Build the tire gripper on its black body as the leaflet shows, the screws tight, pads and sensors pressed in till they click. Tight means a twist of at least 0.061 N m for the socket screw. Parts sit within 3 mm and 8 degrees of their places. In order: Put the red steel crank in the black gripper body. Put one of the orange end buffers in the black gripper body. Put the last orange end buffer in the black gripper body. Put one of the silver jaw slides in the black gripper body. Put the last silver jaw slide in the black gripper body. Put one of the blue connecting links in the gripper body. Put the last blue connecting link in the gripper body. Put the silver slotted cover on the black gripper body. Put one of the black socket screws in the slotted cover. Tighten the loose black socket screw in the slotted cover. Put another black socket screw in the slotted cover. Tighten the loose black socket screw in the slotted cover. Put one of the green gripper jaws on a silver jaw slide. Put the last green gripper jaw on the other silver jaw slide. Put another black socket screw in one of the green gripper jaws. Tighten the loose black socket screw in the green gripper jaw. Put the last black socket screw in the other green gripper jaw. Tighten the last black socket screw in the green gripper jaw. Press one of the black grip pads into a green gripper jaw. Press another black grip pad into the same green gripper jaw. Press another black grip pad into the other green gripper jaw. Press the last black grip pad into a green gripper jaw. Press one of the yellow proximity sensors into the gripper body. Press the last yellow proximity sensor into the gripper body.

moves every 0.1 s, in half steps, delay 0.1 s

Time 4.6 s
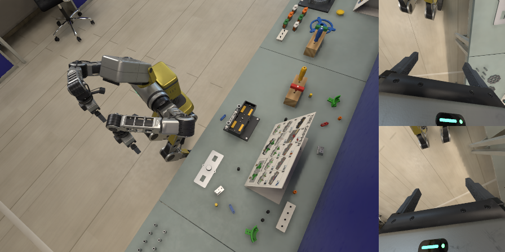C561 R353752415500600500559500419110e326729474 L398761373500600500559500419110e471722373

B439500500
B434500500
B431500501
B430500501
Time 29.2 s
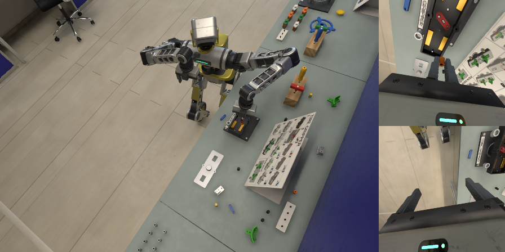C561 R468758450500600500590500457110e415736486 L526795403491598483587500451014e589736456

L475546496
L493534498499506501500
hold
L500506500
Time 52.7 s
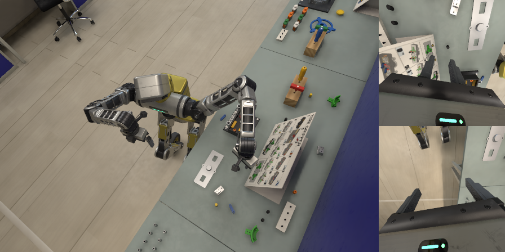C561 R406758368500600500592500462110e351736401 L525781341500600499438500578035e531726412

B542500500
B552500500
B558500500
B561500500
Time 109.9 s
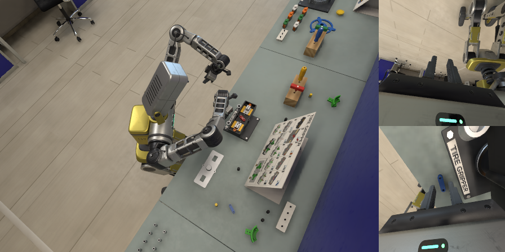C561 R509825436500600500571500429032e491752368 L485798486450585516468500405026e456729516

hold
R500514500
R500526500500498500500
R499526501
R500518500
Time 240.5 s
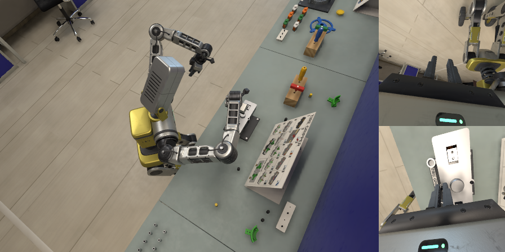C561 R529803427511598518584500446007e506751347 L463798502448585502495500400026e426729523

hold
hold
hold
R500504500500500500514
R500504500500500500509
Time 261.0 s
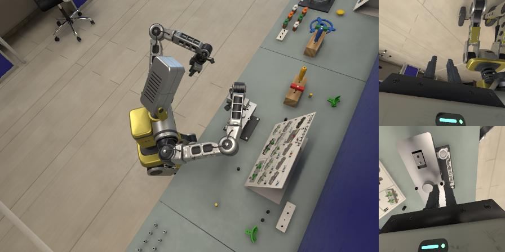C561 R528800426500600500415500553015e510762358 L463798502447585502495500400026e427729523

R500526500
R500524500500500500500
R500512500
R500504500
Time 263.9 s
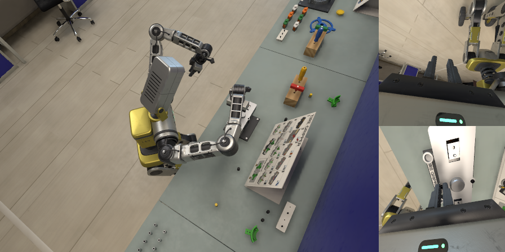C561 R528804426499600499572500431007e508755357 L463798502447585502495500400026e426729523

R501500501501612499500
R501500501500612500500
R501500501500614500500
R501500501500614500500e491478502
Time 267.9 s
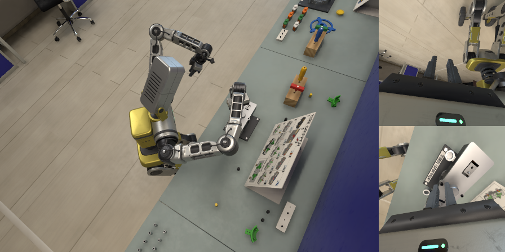C561 R528800426500600500591500542015e509758358 L463798502447585502495500400026e427729523

R500500500500388500500
R500500500500386500500
R500500500500386500500
R500500500500386500500
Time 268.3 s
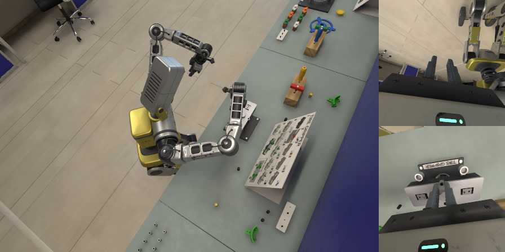C561 R528800426500600500530500595015e510760358 L463798502448585502495500400026e426729523

R500500500500386500500
R500500500500386500500
R500500500500388500500e500502500
R500500500500388500500
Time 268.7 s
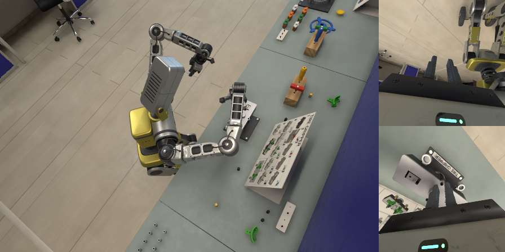C561 R528800426500600500449500586015e510762358 L463798502447585502495500400026e426729523

R500500500500394500500
R500500500500432500500
R500504500
R500514500500496500500
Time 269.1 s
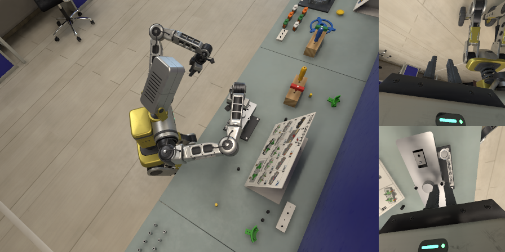C561 R528800426500600500414500550015e510763358 L463798502448585502495500400026e426729523

R500524500
R500522500
R500512500
R500506500
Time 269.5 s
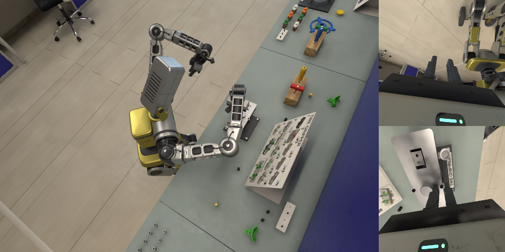C561 R528804426500600500414500550015e511765358 L463798502448585502495500400026e426729523

hold
hold
R500500500500500500485
hold
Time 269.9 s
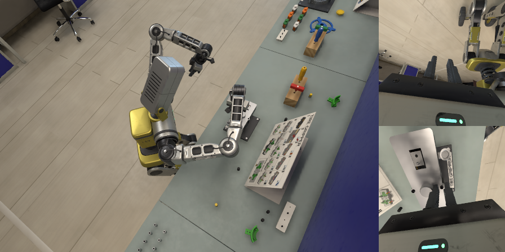C561 R528805426500600500414500550010e511765358 L463798502447585502495500400026e426729523

hold
hold
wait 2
R500500500500546500500
R500500500500594500500
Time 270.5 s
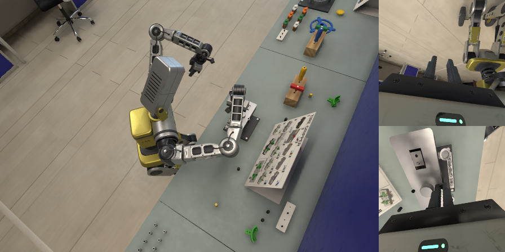C561 R528805426500600500427500569007e511765358 L463798502447585502495500400026e426729523

R500500500500612500500
R500500500500612500500
R500500500500614500500
R499500501500614500500
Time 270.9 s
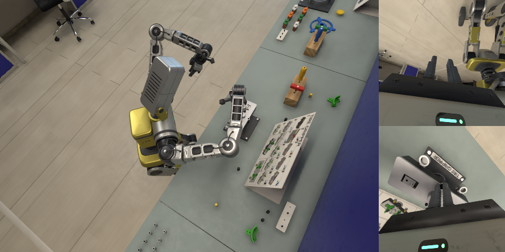C561 R528805426500600500492500600007e510764358 L463798502447585502495500400026e426729523

R499500501500614500500e497486497
R499500501500614500500
R499500501500612500500
R499500501500612500500
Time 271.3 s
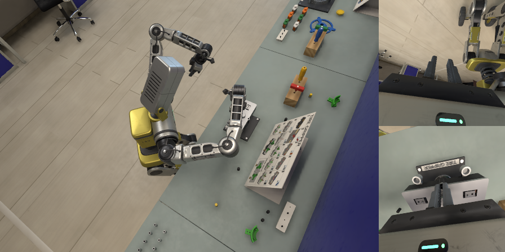C561 R528805426500600500568500573007e510761357 L463798502447585502495500400026e427729523

R499500501501614501500
R500500503501614501500
R500500503500614500500
R500500503500614500500
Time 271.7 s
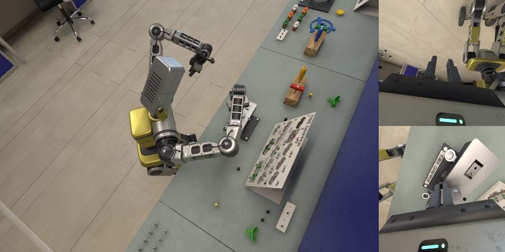C561 R528805426500600500600500498007e510760357 L463798502447585502495500400026e427729523

R500500503501612499500e496484498
R500500503501612499500
R501500501500614500500
R501500501500614500500
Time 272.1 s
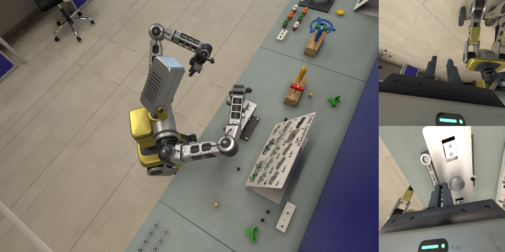C561 R528805426500600500565500424007e509757357 L463798502447585502495500400026e426729523

R501500501500614500500
R501500501501614499500
R501500501501614499500
R501500501500614500500e493480501
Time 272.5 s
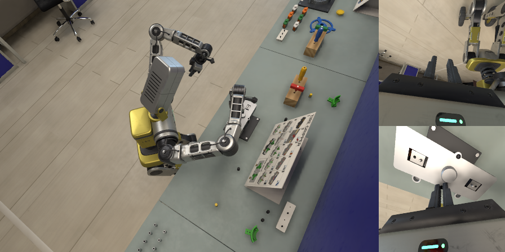C561 R528805426500600500487500401007e508754357 L463798502448585502495500400026e426729523

R501500501500614500500
R501500501500612500500
R501500501500612500500
R500500500500614500500
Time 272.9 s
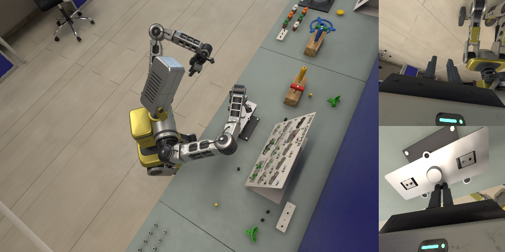C561 R528805426500600500418500443007e507750357 L463798502447585502495500400026e426729523

R500500500500614500500
R500500500500606500500
R500500500500568500500
hold
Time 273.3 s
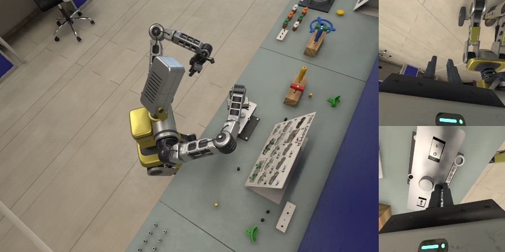C561 R528805426500600500400500510007e505747358 L463798502448585502495500400026e426729523

hold
hold
R500500500500500500514
R500500500500500500508
hold
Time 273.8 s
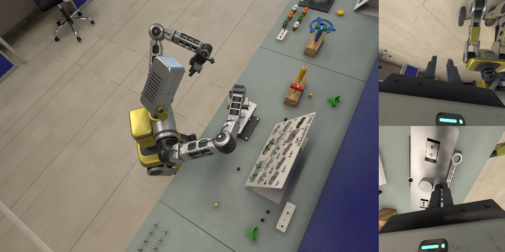C561 R528805426500600500401500511019e505747358 L462798502448585502495500400026e426729523

hold
R500492500
R500474500
R500470500500474500500
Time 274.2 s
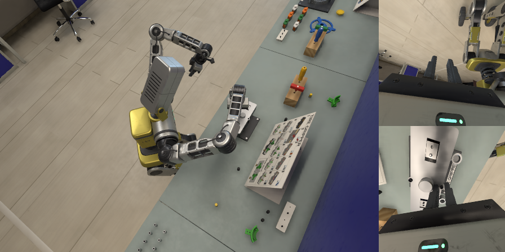C561 R528804426500600500401500511015e505747358 L463798502447585502495500400026e426729523

R500484500500430500500
R501498499500400500500
R500502500500388500500
R500500500499386499500
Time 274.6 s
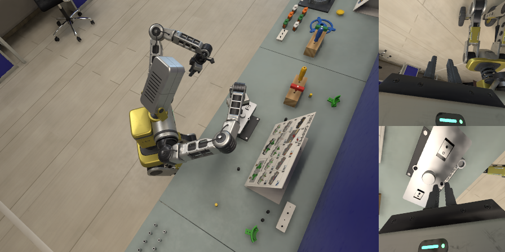C561 R528800426500600500409500459015e506749358 L463798502447585502495500400026e426729523

R500500500499386499500
R500500500500386500500
R500500500500388500500
R500500500500388500500e503506500
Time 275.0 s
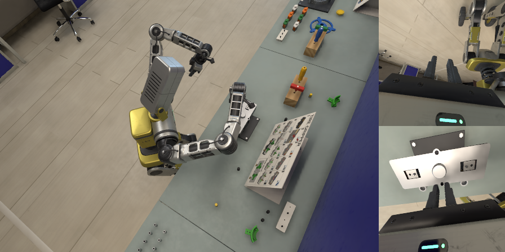C561 R528800426500600500470500405015e507753358 L463798502447585502495500400026e426729523

R500500500500386500500
R500500500500386500500
R500502500500386500500
R500500500500386500500
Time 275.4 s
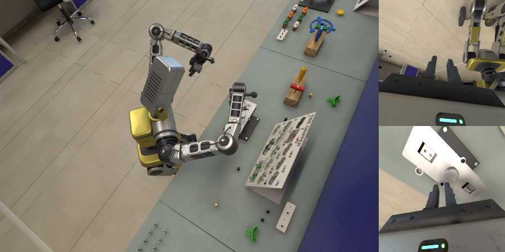C561 R528800426500600500551500414015e508755358 L463798502447585502495500400026e427729523

R500500500500386500500
R500500500500388500500
R500500500500388500500
R500500500500386500500
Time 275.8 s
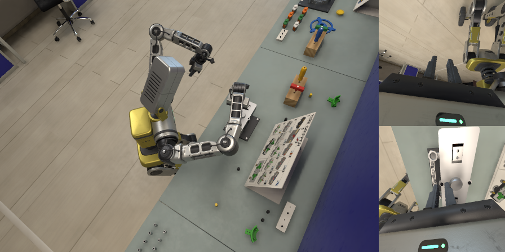C561 R528800426500600500598500480015e509758358 L463798502447585502495500400026e427729523

R500500500500386500500
R500502500500386500500
R500500500500386500500
R500500500500386500500
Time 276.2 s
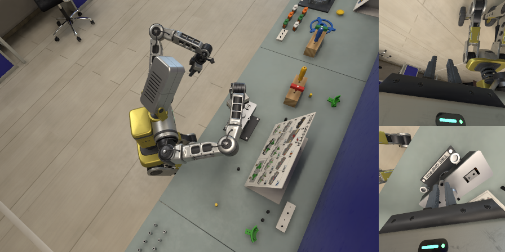C561 R528801426500600500580500560015e510760358 L463798502447585502495500400026e427729523

R499500501500388500500
R500500500500388500500
R500500500500386500500
R500500500500386500500e499492501
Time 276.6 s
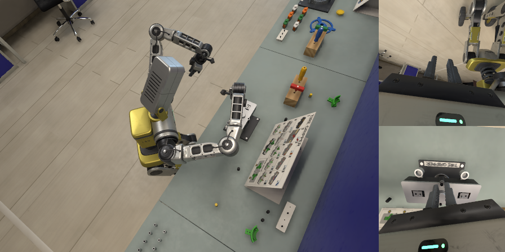C561 R528800426500600500510500600015e510763358 L463798502447585502495500400026e427729523

R500500500500386500500e497484500
R501498499500386500500
R500500500500386500500
R500502500500412500500
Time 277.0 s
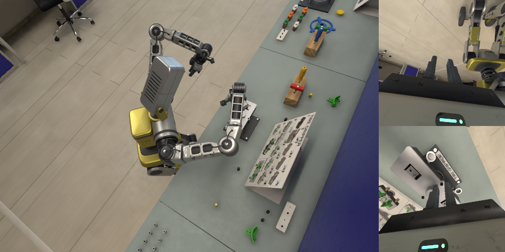C561 R528800426500600500432499574015e510762358 L463798502448585502495500400026e427729523

R500500500499456499500
R500508500
R500522500500500500500
R500526500
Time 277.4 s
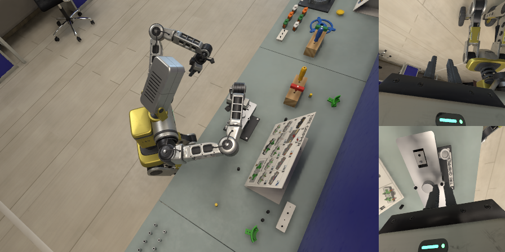C561 R528802426500600500413500550015e510763358 L463798502447585502495500400026e427729523

R500516500
R500506500
hold
hold
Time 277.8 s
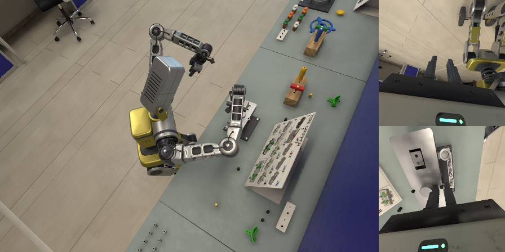C561 R528805426500600500414500551015e510764358 L463798502447585502495500400026e427729523

R500500500500500500485
hold
hold
hold
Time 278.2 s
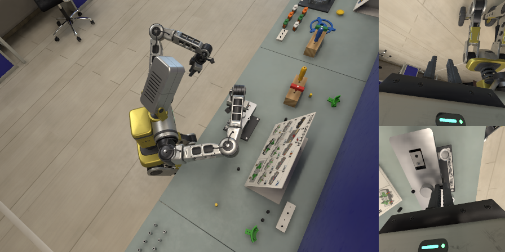C561 R528805426500600500414500551007e511764358 L463798502447585502495500400026e427729523

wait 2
R500500500500546500500e499488501
R500500500500594500500
R500500500500612500500
R500500500500612500500
